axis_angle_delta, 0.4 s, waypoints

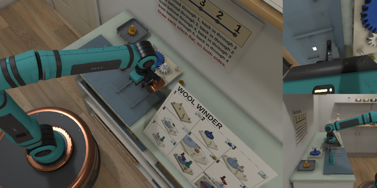R 599 53 37, 0 0 -100, 90 43 0, 12. Base. Camera 410 -445 1001, 16 41 -90, 96 -28 4

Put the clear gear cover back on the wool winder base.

position: 2.8 2.3 4.0; rotation: -0.50 0.66 0.56 0.1; gripper: 0.0
base: 0.0 0.0 0.0
